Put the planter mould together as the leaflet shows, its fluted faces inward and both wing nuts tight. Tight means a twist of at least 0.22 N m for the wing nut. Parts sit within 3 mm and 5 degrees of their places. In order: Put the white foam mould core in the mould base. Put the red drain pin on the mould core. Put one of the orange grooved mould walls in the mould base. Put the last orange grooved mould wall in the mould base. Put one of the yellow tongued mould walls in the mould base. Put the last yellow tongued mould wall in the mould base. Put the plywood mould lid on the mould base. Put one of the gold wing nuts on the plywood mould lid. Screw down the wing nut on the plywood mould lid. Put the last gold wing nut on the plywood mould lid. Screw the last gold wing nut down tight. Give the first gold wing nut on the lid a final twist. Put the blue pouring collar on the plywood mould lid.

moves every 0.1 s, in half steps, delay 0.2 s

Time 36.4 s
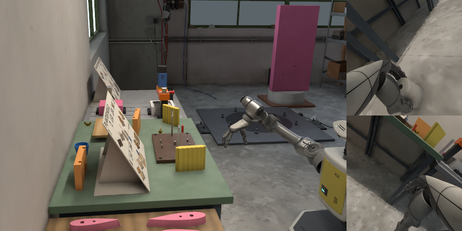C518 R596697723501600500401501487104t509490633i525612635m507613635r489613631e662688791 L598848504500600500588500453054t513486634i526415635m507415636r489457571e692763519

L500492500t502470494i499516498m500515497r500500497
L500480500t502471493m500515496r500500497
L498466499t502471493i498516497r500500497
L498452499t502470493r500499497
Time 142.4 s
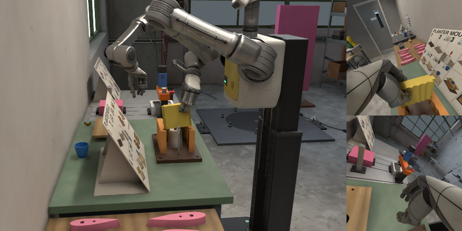C518 R460611674500600499547501588037t514525634i526577636m506577635r489544571e482523717 L514609608471595491480503598018t515468634i526435636m507433635r489454560e495512579

Lt504466486
Lt504466486
L504500497502498501500t504466486
L504500497504496500500t504466486
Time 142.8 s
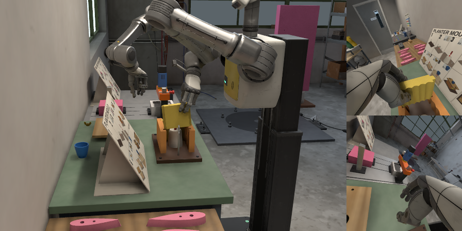C518 R460611674500600499547501588037t514525634i526577636m506577635r489544571e482523717 L514608608471595491480503598018t515468634i526435636m507433635r489454560e495512579

L504498497504496500500t504466486
Lt505466486
Lt505466486
Lt505466486
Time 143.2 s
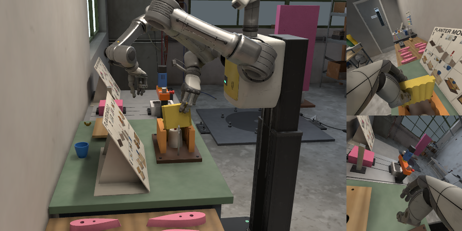C518 R460611674500600499547501588037t514525634i526577636m506577635r489544571e482523717 L514609608471595493478501598018t515468634i526435636m507433635r489454560e495512578

Lt505466486
L501500498t505466486
L500502500500498500500t505466486
L503504499t505466486
L503506499t505466486
L504510497t505466486
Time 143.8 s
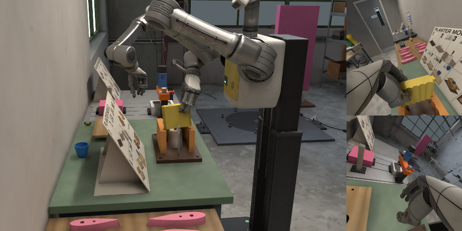C518 R460611674500600499547501588037t514525634i526577636m506577635r489544571e482523717 L514609608471595492478501597018t515468634i526435636m507433635r489454560e495512578

L501512498t505466486
L496510498t505466486i496519492
L492508498t505466486
L497508496500500504500t505466486
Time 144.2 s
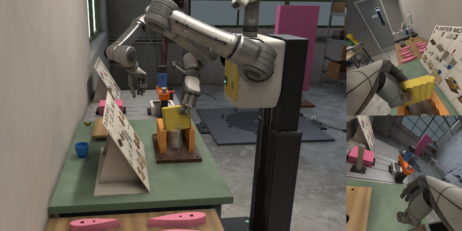C518 R460611674500600499547501588037t514525634i526577636m506577635r489544571e482523717 L514611608471595492477501597018t515468634i526435636m507433635r489454560e494514578

L505510498499500511500t505466486
L513514500499502515500t505466486
L517518502499500515500t505466486e502508542
L519524503499500511500t505466486m499514494e517482561
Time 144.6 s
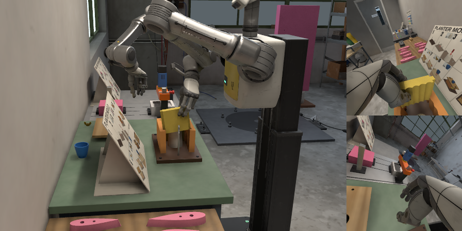C518 R460611674500600499547501588037t514525634i526577636m506577635r489544571e482523717 L513613608468594492477501597018t515468634i525435636m507434635r489454560e494516580

L520528501499500506500t504466487i497519493m499515494e534462577
L516520500500500504500t503468487i497518493e529468556
L512510499t503471488m499515493e511490522
Lt503472488e499504502
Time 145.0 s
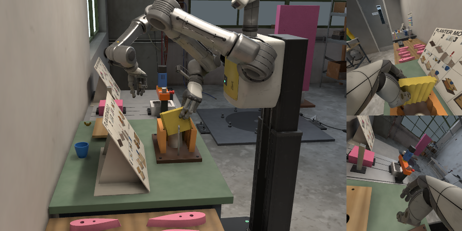C518 R460611674500600499547501588037t514525634i526577636m506577635r489544571e482523717 L514616608460591491478500597015t516465633i525436636m507434635r489454560e498511592

Lt503472488
Lt503472488m498514494e503496506
L507498499t503471488e541450542
L509494500t503471488e548444546
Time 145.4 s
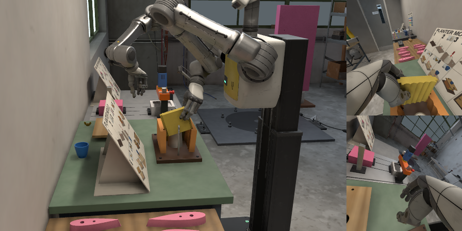C518 R460611674500600499547501588037t514525634i526577636m506577635r489544571e482523717 L515617608459591491477500597013t516463633i526436636m507434635r489454560e500509594

Lt503470488e527470526
Lt504470487m500515493
Lt504469487i497518493
Lt504469487
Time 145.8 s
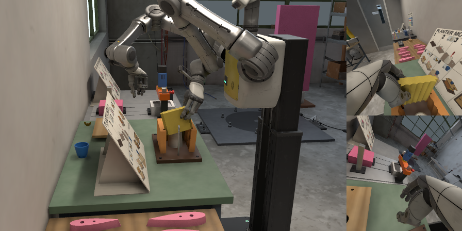C518 R461611674499600499547501588037t514525634i526577636m506577635r489544571e482523717 L516616609459591491478500597015t516465634i525435636m506433635r489454560e507501601

L503500499501500498500t504468487
L501488498500500496500t504468487
L497474496500500491500t504467487m499515493
L491462495502500488500t504467487
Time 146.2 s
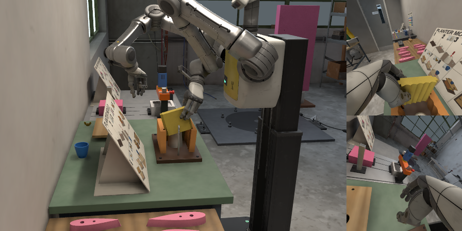C518 R460611674500600499547501588037t514525634i526577636m506577635r489544571e482523717 L515616609459591491478500597017t516467634i526434636m507433635r489454560e507501601

L486454497503500486500t504467486
L482446495502500483500t505466486
L482444495501500480500t505466486e511468433
L491462495500500487500t505466486
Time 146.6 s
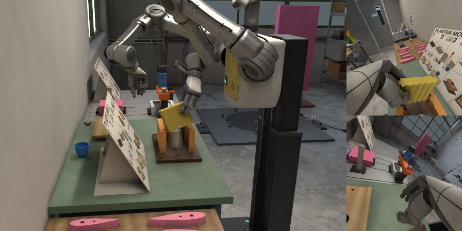C518 R460611674500600499547501588037t514525634i526577636m506577635r489544571e482523717 L514609608467594492478500597018t516468634i526435636m507433635r489454560e507496592

L498484499t505466486
Lt505466486
Lt505466486
L502496496t505466486
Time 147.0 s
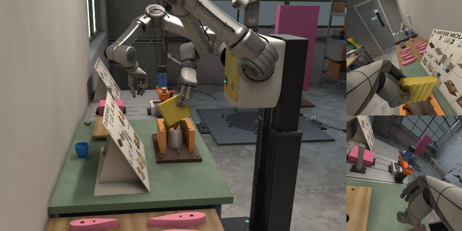C518 R460611674500600499547501588037t514525634i526577636m506577635r489544571e482523717 L512602608476597493478502598018t516468634i526434636m507433635r489454560e509491583

L502486488500492504500t505466486
L502478479499482506500t505466486
L502482467497474510500t505466486
L499492459496468512500t505466486
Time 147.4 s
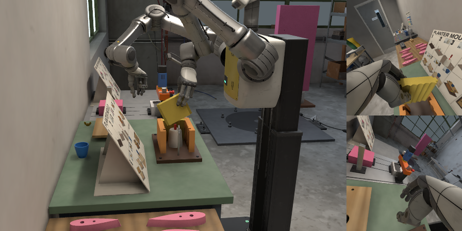C518 R460611674500600499547501588037t514525634i526577636m506577635r489544571e482523717 L511601607475597492476502597018t516468634i526434636m507433635r489454560e509490582

L499498454495464513500e502496479
L500502453495462513500e503496481
L500502453493464512500e501498482
L499502454493464512500e496500482
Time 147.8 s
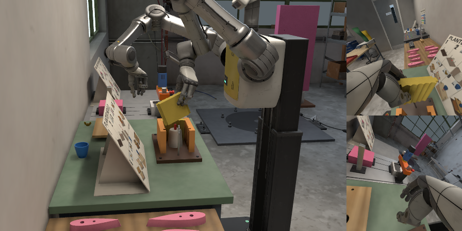C518 R460611674500600499547501588037t514525634i526577636m506577635r489544571e482523717 L511599599470594484456501590018t516468634i526434636m507433635r489454560e511488578

L499502454492464511500e496502482
L499502456492464511500e496504482
L500504457492464511500e493506483
L500506457490462510500e492508485
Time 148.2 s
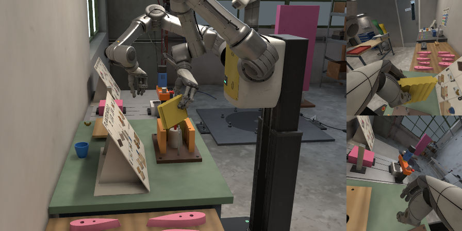C518 R460611674500600499547501588037t514525634i526577636m506577635r489544571e482523717 L510599591468591474437500577018t516468634i526434636m507433635r489454560e511487574

L499508454489462508500e491510484
L499510454489464508500e489514483
L497514455489464508500e484518483
L497520455489464508500e481524485
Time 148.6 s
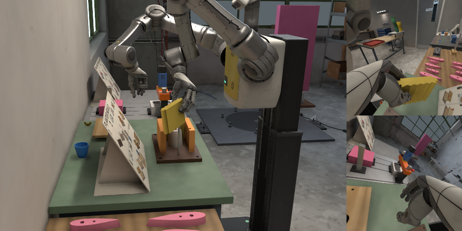C518 R460611674500600499547501588037t514525634i526577636m506577635r489544571e482523717 L510600581471587460419499558018t516468634i526434636m507433635r489454560e510489571

L496528457487464507500e476530485
L499536456487464507500e472538485
L500552457486464504500e464552487
L499570459488466505500e454574471
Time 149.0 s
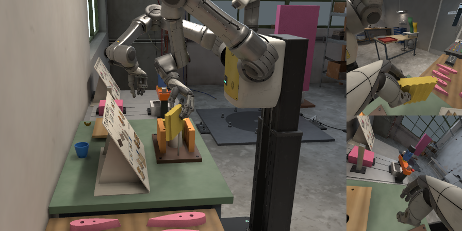C518 R460611674499600499547501588037t514525634i526577636m506577635r489544571e482523717 L509605571480581445405498532018t516468634i526434636m507433635r489454560e507492568

L499590468492474502500e446598464
L498600474495484502500
L498600487
L501590498e467580512
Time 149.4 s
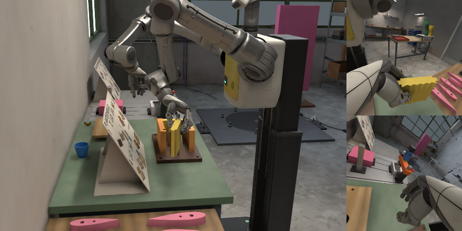C518 R460611674499600499547501588037t514525634i526577636m506577635r489544571e482523717 L508618562492575435400498509018t516468634i526434636m507433635r489454560e498507563

L503572504e475566516
L504552502e484548512
L504528502
L503510499t507465485
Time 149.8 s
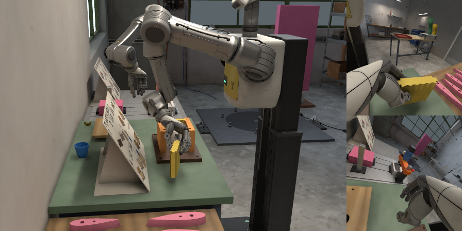C518 R460611674500600499547501588037t514525634i526577636m506577635r489544571e482523717 L508637561494574433400498506018t516468634i526434636m507433635r489454560e491524564

hold
hold
hold
hold
